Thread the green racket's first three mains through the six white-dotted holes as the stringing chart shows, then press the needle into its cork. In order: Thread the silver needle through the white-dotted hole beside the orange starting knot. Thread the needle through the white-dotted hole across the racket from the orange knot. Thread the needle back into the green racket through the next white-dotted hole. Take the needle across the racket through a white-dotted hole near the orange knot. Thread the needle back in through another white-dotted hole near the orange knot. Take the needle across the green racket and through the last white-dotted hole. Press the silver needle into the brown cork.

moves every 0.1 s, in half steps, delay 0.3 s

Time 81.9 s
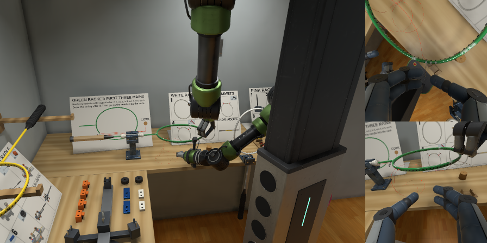C524 R510665531479540589598504521029t500476645i512522646m488522646e598582494 L532658558480597486562523575012t500515629i512486630m488486631e522580469

hold
hold
hold
L499500498
L498504499502500501500
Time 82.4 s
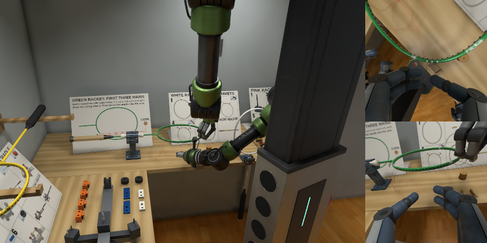C524 R510665531479540589598504521029t500476645i512522646m488522646e598582494 L532660557480597485562524575012t500515629i512486630m488486631e522580469

L495508497503500503500
L495512497
L497512497
L498510499
L498508499
L498508499501500502500
hold
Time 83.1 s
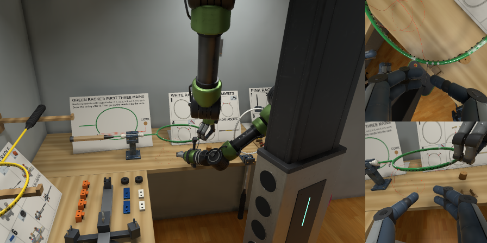C524 R510665531479540589598504521029t500476645i512522646m488522646e598582494 L531661557479597486562524575012t500515629i512486630m488486631e522580469

L499504498
hold
hold
hold
Lt500495500i500504500m500505500
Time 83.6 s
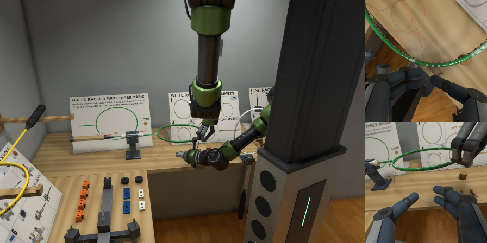C524 R510665531479540589598504521029t500476645i512522646m488522646e598582494 L531663557478597487561525575012t500515629i512486630m488486631e522580469

hold
Lt500495500i500505500m500505500
Lt500495500i500505500m500505500
Lt500495500i500505500m500505500
Lt500498500i500502500m500502500
Lt500498499m500502499
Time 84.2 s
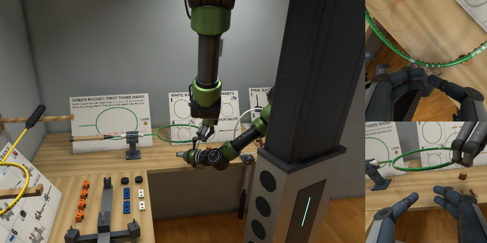C524 R510665531479540589598504521029t500476645i512522646m488522646e598582494 L531663557478597487561525575003t500511629i512490630m488491631e522580469

Lt500498498i500501499m500502498
hold
Lt500497499i500503499m500503499
hold
hold
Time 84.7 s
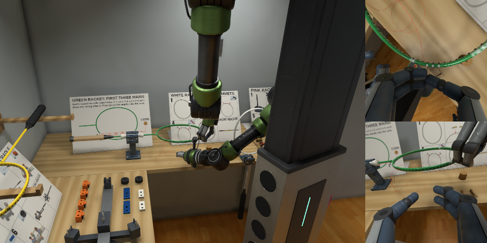C524 R510665531479540589598504521029t500476645i512522646m488522646e598582494 L531663557478597487561525575000t500507629i512494630m488494631e522580469

hold
L501500498499500498500
L501498498
L501496498497500497500
L501496498497500497500
L502496499497500497500t500498499
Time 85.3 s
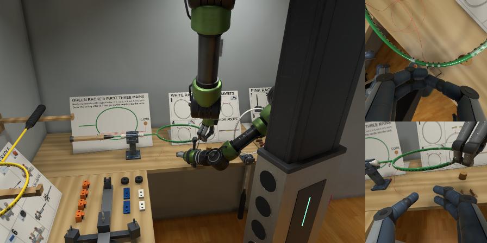C524 R510665531479540589598504521029t500476645i512522646m488522646e598582494 L531663557478597487561525575000t500506629i512494630m488495630e522580469

Lm500502499
hold
L501498498i500502499
Lt500498499m500503499
Lt500497499
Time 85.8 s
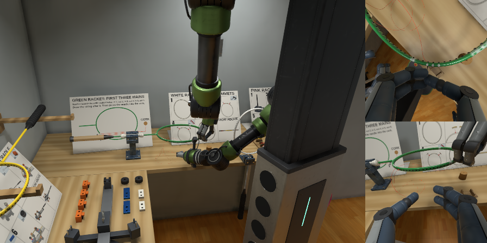C524 R510665531479540589598504521029t500476645i512522646m488522646e598582494 L531663557480597485562524575000t500505628i512495630m488496630e522580470

hold
Lt500498499
hold
Lt500498499
L501498498
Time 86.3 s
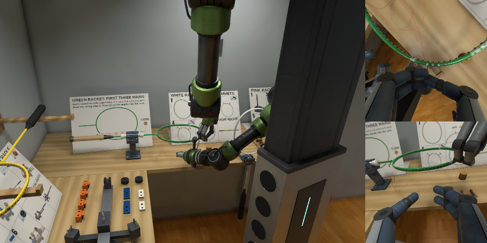C524 R510665531479540589598504521029t500476645i512522646m488522646e598582494 L531662557480597485562524574000t500505629i512495630m488496630e522580470

L503498497
hold
L507498494
L509498494
L510500491
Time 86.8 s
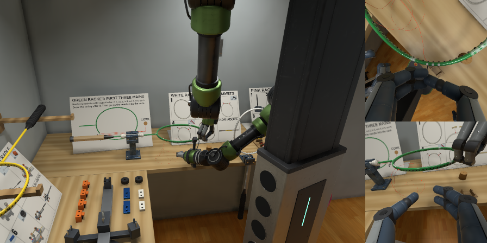C524 R510665531479540589598504521029t500476645i512522646m488522646e598582494 L531662557480597485562524574000t500505629i512495630m488496630e522580470

L510500489
L508498490497498497500
L506498490495498495500
L502496491492496494500
L500498492493498496500
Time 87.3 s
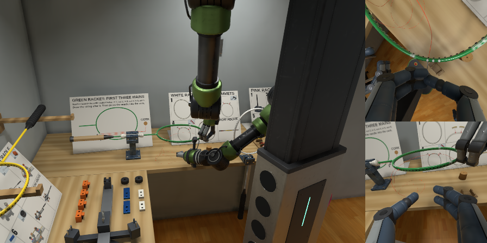C524 R510665531479540589598504521029t500476645i512522646m488522646e598582494 L532662556480597485562524575000t500505629i512495630m488496630e522580469

L500498492
hold
hold
hold
hold
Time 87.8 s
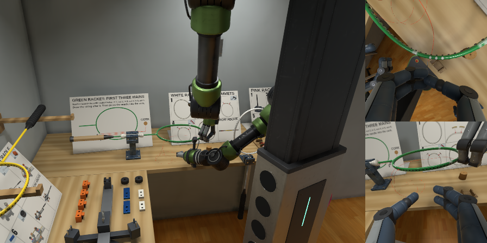C524 R510665531479540589598504521029t500476645i512522646m488522646e598582494 L533662554483597481562526574000t500505629i512495630m488496630e522580469

hold
L500500500498498501500
L501500502
L499500504
L499500502
L497498503
hold
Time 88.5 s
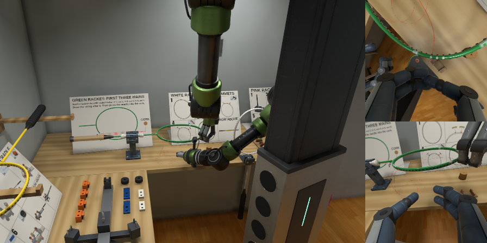C524 R510665531479540589598504521029t500476645i512522646m488522646e598582494 L533662554483596480561526574000t500505629i512495630m488496630e522580470

L497496503
L497498503
L495498503
hold
L496498501
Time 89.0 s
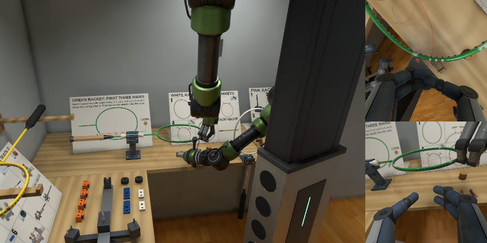C524 R510665531479540589598504521029t500476645i512522646m488522646e598582494 L532662555483596479561527575000t500505629i512495630m488496630e522580471

L496498501
L495498503
L495498503
L495498503
L495498505i500503499
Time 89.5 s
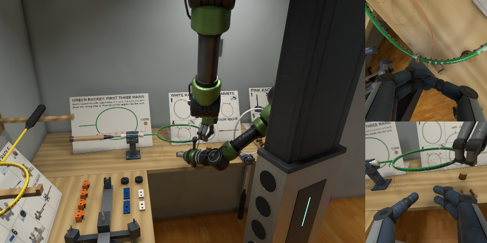C524 R510665531479540589598504521029t500476645i512522646m488522646e598582494 L531662555483596479561527575000t500505629i512495630m488496630e521580471

L495498505
L493498506
hold
L495500503
hold
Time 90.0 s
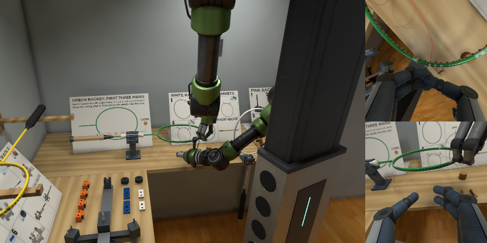C524 R510665531479540589598504521029t500476645i512522646m488522646e598582494 L530662556483596479561527575000t500505629i512495631m488496631e521579472

hold
hold
L498498499
hold
hold
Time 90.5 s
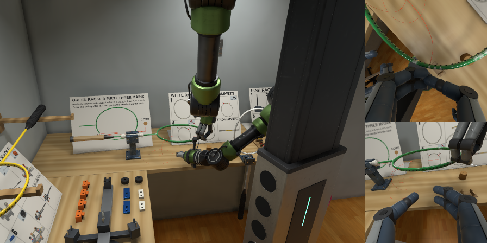C524 R510665531479540589598504521029t500476645i512522646m488522646e598582494 L530662557483596479561527575000t500505629i512495631m488496631e521579473

hold
hold
hold
hold
L500500500
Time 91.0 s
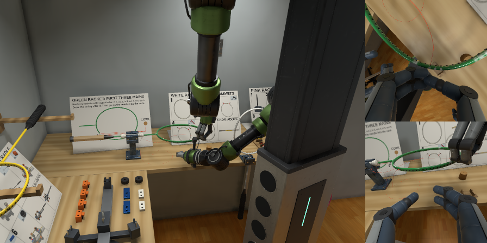C524 R510665531479540589598504521029t500476645i512522646m488522646e598582494 L529662557483596479561527575000t500505629i512496631m488496631e521579473

hold
hold
hold
hold
hold
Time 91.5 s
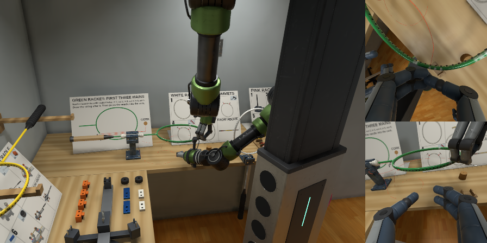C524 R510665531479540589598504521029t500476645i512522646m488522646e598582494 L529662557483596479561527575000t500505629i512496631m488496631e521579473

hold
hold
hold
hold
hold
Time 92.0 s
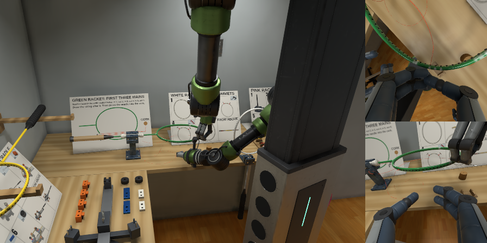C524 R510665531479540589598504521029t500476645i512522646m488522646e598582494 L529662557483596479561527575000t500505629i512496631m488496631e521579473

hold
L499498498
hold
L501496498
L503494497
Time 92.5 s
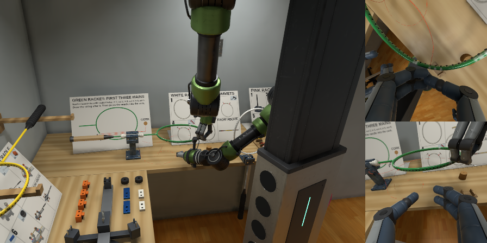C524 R510665531479540589598504521029t500476645i512522646m488522646e598582494 L529662557483596479561527575000t500505629i512496631m488496631e521579473

L503494495
L504496493
L506500490i500502499m500502499
L508500492
L507500494
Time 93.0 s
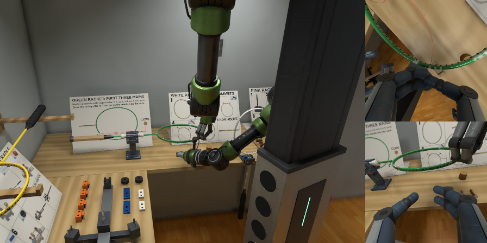C524 R510665531479540589598504521029t500476645i512522646m488522646e598582494 L529661557483596480561526575000t500505629i512496631m488496631e521579473

L505500497
hold
hold
hold
Li500502498
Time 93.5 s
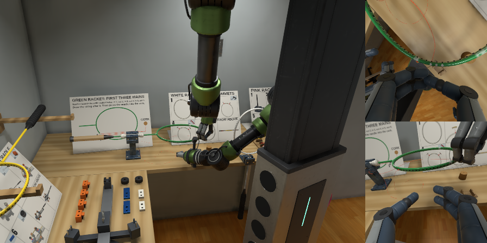C524 R510665531479540589598504521029t500476645i512522646m488522646e598582494 L530662556483596479561527575000t500505629i512496631m488496631e521579472

Lm500503498
hold
Lt500497499
L501498498
L505498495
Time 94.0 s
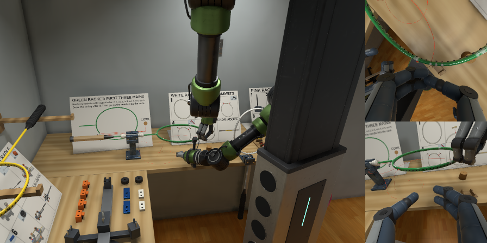C524 R510665531479540589598504521029t500476645i512522646m488522646e598582494 L531662556483596479561527575000t500505629i512496631m488496631e521579472

L508498492
L512494491
L513486488i500503498
L512476489500508500500
L510466489500518500500
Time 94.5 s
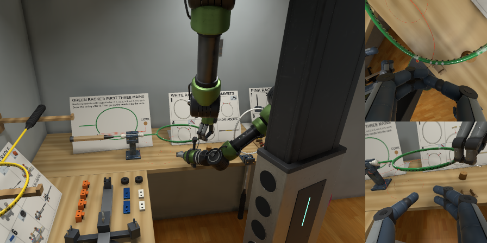C524 R510665531479540589598504521029t500476645i512522646m488522646e598582494 L531662555483596479561527575000t500504629i512495631m488496631e521580471

L506454492498534501500
L504446491496548501500
L502436491494562502500
L502428491495572503500
L502424491495580503500
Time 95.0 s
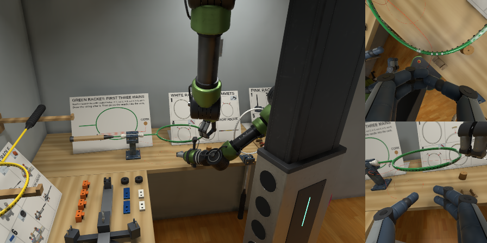C524 R510665531479540589598504521029t500476645i512522646m488522646e598582494 L533656554481596481569527568000t500504629i512495631m488496631e521580468

L502424491497582503500
L500434494497584503500
L499448496497584503500
L500464500497584505500
L503480503499584504500
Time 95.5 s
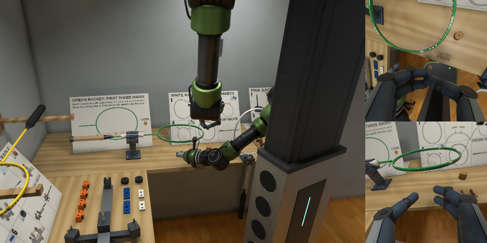C524 R510665531479540589598504521029t500476645i512522646m488522646e598582494 L533642553472595491592530526000t500504629i512495631m488496631e522581468

L505492505499584502500
L507502504499584502500
L510510506499584502500
L510516508501582502500
L511522510500582500500
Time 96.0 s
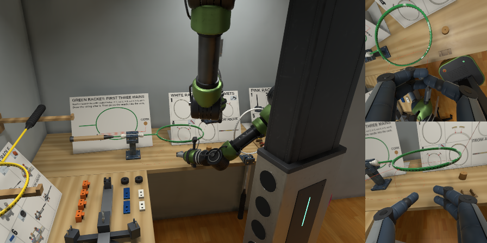C524 R510665531479540589598504521029t500476645i512522646m488522646e598582494 L533637554469595507591532472000t500504629i512495631m488496631e522580469

L509526510500582500500
L509530510500584500500
L510532508501584502500
L512534507502584501500
L512534505502584499500
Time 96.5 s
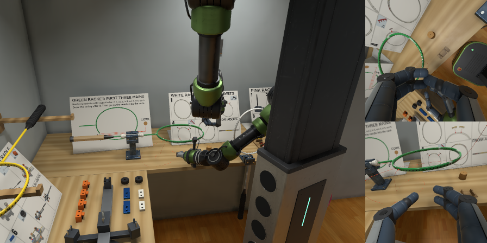C524 R510665531479540589598504521029t500476645i512522646m488522646e598582494 L535641557477594523562533429000t500504629i512495631m488496631e523580470

L511534503502584499500
L511534503500584500500
L510538499500584500500
L509540496500586500500
L508544492500586500500
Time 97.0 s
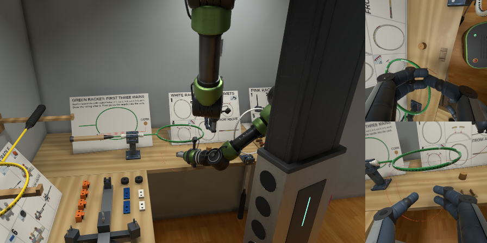C524 R510665531479540589598504521029t500476645i512522646m488522646e598582494 L538647559493594533514534407000t500504629i512495631m488496631e523579471

L508544490500584500500
L502544493500574500500
L498544499500562500500
L492538502501544502500
L493528504
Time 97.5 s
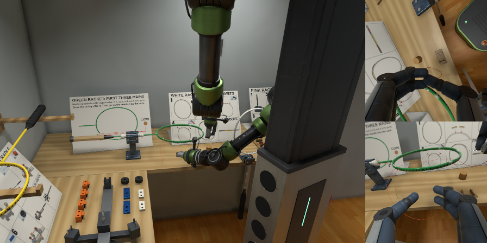C524 R510665531479540589598504521029t500476645i512522646m488522646e598582494 L541656558512594532461534414000t500504629i512495631m488496631e524579472

L495516503
hold
hold
hold
hold
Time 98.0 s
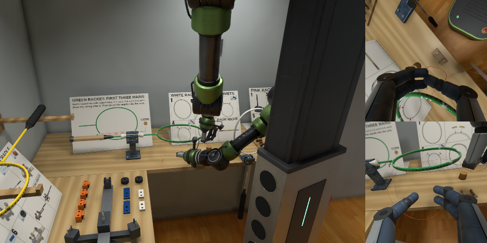C524 R510665531479540589598504521029t500476645i512522646m488522646e598582494 L540662558519594528442534426000t500504629i512495631m488496631e524579474

R499498498
R495492497505500497500 L498496499502502499500
R491486496511500493500 L496496499502504499500
R486480495514500492500 L494496500
R484478494516500490500 L492496502
R482478494516500490500 L492496502500502500500
R480478495518500489500 L495498503
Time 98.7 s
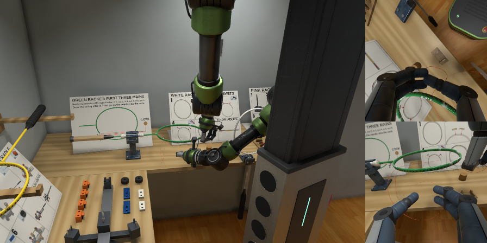C524 R509665531480538590598503521029t500476645i512522646m488522646e597582493 L539662558519594528441534427000t500504629i512495631m488496631e524579474

R480478495518498489500 L495498503
R482480494516498492500
R486484495513500495500
R493492496507500496500
hold
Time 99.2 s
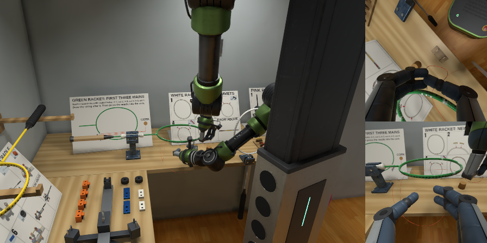C524 R505661530482529594598494521029t500476645i512522646m488522646e592581492 L538662559520594528440534428000t500504629i512495631m488496631e523579474

hold
R502498499
hold
hold
hold
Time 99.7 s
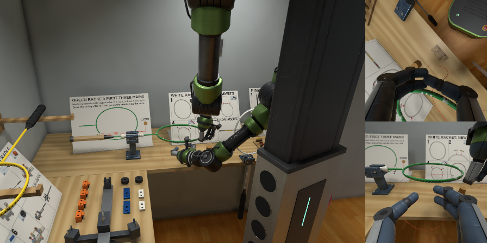C524 R503659530482525595597490521029t500476645i512522646m488522646e588580491 L537661559520594528440534428000t500504629i512495631m488496631e523578474

hold
L499498498503500503500
L498498499
L498498499503500503500
L499500498
hold
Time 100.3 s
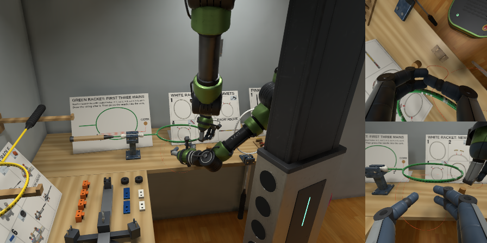C524 R504659530482525595597490521029t500476645i512522646m488522646e589580491 L538661559520594528440534428000t500504629i512495631m488496631e523578474

L501500498
hold
L499498498
hold
L498498499
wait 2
L500498500
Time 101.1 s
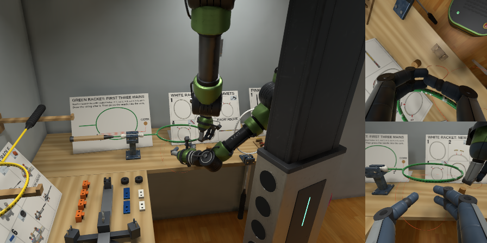C524 R504659530482525595597490521029t500476645i512522646m488522646e589580491 L537662559518594530440534428000t500504629i512495631m488496631e523579473

hold
L501498502
L499500502
hold
L496500501
L496498501
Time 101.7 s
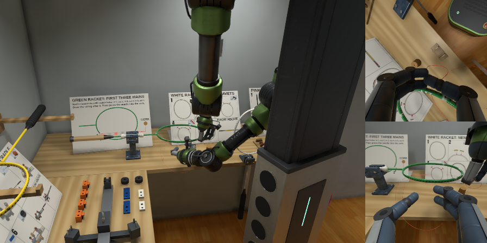C524 R504659530482525595597490521029t500476645i512522646m488522646e589580491 L537661559518594530440534428000t500504629i512495631m488496631e523579474

L496498501
L496498501
L496500501
L496500501
L496500501
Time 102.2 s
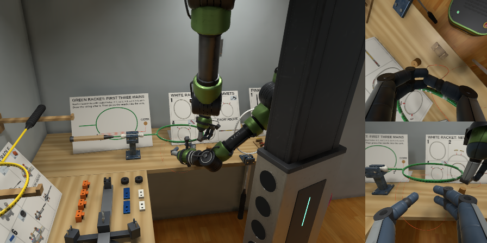C524 R504659530482525595597490521029t500476645i512522646m488522646e589580491 L536662560518594530440534428000t500504629i512495631m488496631e523579474

L496498501
L497498503
hold
L497500503
hold
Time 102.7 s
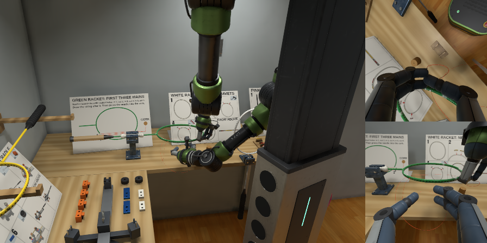C524 R504659530482525595597490521029t500476645i512522646m488522646e589580491 L535662560518594530440534428000t500504629i512495631m488496631e523578475

hold
hold
hold
Lt500498498
Lt500502499i500499499m500499499
Lt500506501i500495500m500495500
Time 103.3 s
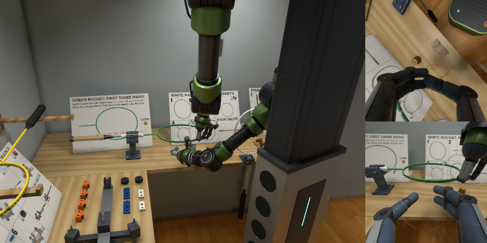C524 R504659530482525595597490521029t500476645i512522646m488522646e589580491 L534662561518594530440534428000t500504629i512495631m488496631e523578475

Lt500507501i500494500m500493500
Li500494500
hold
Li500499500
hold
hold
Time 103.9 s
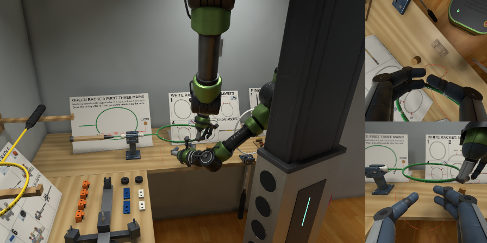C524 R504659530482525595597490521029t500476645i512522646m488522646e589580491 L534662561518594530440534428003t500511629i512490631m488490630e523578475

hold
L503496497
L505492495498498501500
L509490494496496501500
L514490490494494502500
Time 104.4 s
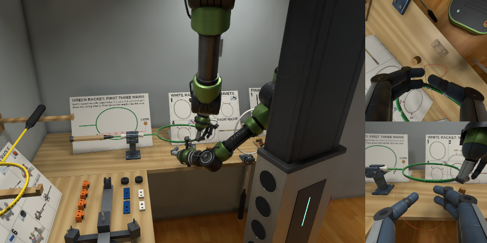C524 R504659530482525595597490521029t500476645i512522646m488522646e589580491 L534662561518594530440534428005t500512629i512489630m488489630e523578475

L519490487492494502500
L525494485492494502500
L528494482492494502500
L528496482494494502500
L527496478492494502500
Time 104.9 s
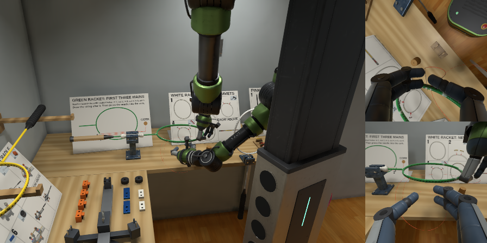C524 R504659530482525595597490521029t500476645i512522646m488522646e589580491 L536660560517595528441532426005t500512629i512489630m488489630e523578475

L525502477492494502500
L521508476
L514514476494496502500
L507518478
L501518479496496501500
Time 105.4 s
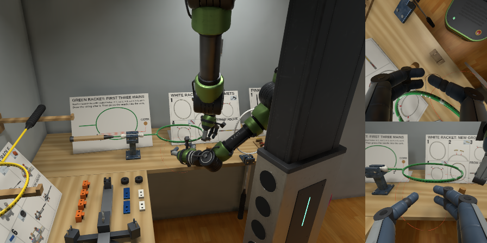C524 R504659530482525595597490521029t500476645i512522646m488522646e589580491 L541660556515596524444528422005t500512629i512489630m488489630e525578475

L498518484
L499518490
L498516494
hold
hold
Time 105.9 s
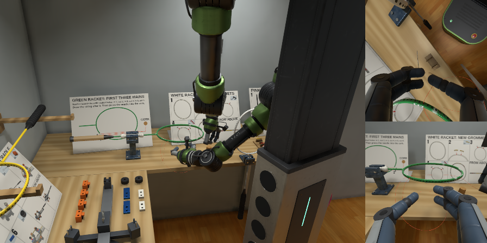C524 R504659530482525595597490521029t500476645i512522646m488522646e589580491 L542663552513597521446525420005t500512629i512489630m488489630e525578475

hold
hold
hold
L501494498
L502488499
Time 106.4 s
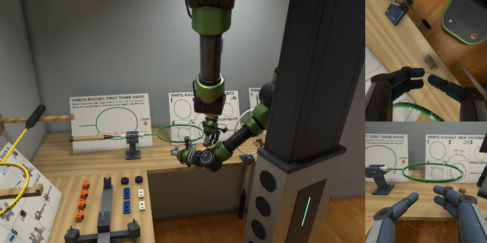C524 R504659530482525595597490521029t500476645i512522646m488522646e589580491 L542665552513597521446525419005t500512629i512489630m488489630e525578475

L502480499
L501476498
L501470496
L501466496
L501460496
